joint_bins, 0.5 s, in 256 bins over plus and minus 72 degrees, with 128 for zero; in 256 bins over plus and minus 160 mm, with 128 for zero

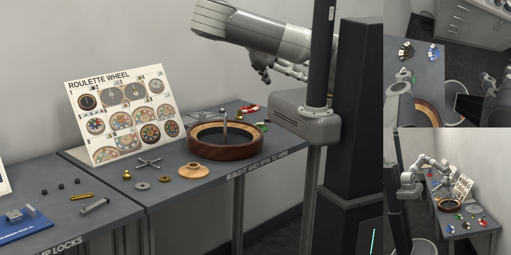R joints -85 72 -89 132 18 61 118, 418 -79 244, -4 -71 -71, -93 -23 29, 152, tips 0 -93 176, 30 125 157, 0 90 178, -30 125 157. Torso joints 871. Base. Camera -1041 952 701, 85 -39 -35, -41 -91 0

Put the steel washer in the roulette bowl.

132 107 152 120 106 118 155 255 128 128 128 128 128 128 128 128 128 128 128 128 129 128 128 128
